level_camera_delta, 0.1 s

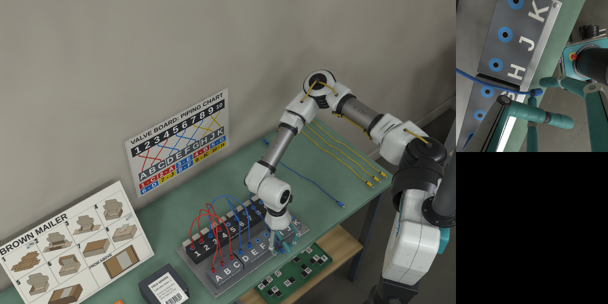R 153 1531 952, 11 99 -4, 49 -9 -87, 50, tips 0 54 154, 18 10 199, -17 10 199. Base. Camera 1565, -1 74 67, 100 2 0

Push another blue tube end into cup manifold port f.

R499501500479489495501t500500500i500500500m500500500 B500500500
